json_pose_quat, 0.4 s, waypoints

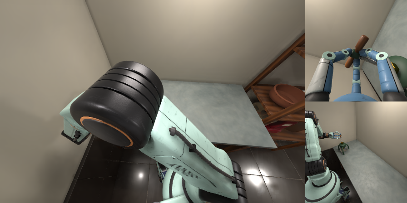R 424 285 297, 78 -62 -9, -6 7 -100, 19, tips 0 -19 146, 14 9 145, -13 9 145. Base. Camera 43 195 700, 56 -13 -82, -22 -98 0
{"arm": {"position": [0.424, 0.285, 0.297], "rotation": [0.300, -0.314, 0.668, -0.604], "gripper": 0.019, "thumb": [0.000, -0.019, 0.146], "index": [0.014, 0.009, 0.145], "middle": [-0.013, 0.009, 0.145]}, "base": [0.000, 0.000, 0.000]}

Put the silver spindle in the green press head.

{"arm": {"position": [0.423, 0.288, 0.288], "rotation": [0.309, -0.304, 0.650, -0.624], "gripper": 0.004, "thumb": [0.000, 0.004, 0.134], "index": [-0.005, -0.009, 0.131], "middle": [0.005, -0.009, 0.130]}}
